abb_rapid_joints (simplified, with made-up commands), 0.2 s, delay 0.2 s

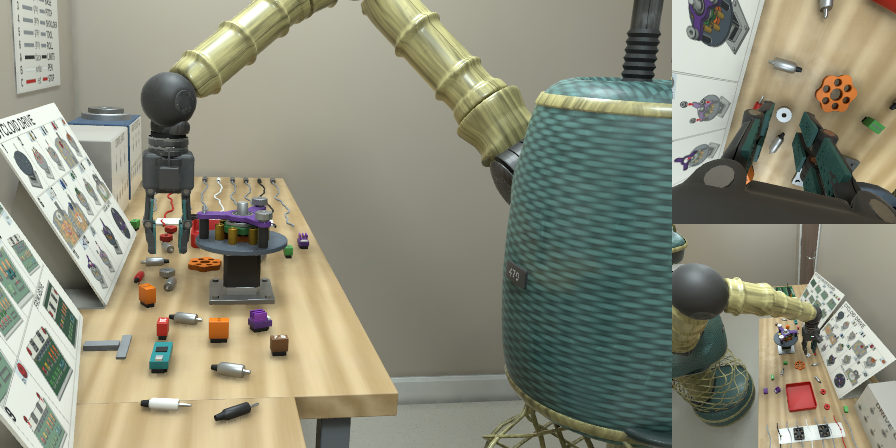R joints 145 32 24 109 -51 -56 -55, 704 -259 67, 2 0 -100, -100 -6 -2, 36. Torso joints 450. Camera 667 894 375, -21 -95 -23, -98 20 5
MoveAbsJ [144.9,32.2,24.3,109.3,-50.5,-55.7,-55.4], v10, fine, tool0;
g_MoveTo 36.3;
Set_torso [450.0];

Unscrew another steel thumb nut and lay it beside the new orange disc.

MoveAbsJ [153.6,31.4,24.5,109.1,-43.7,-63.2,-46.2], v300, fine, tool0;
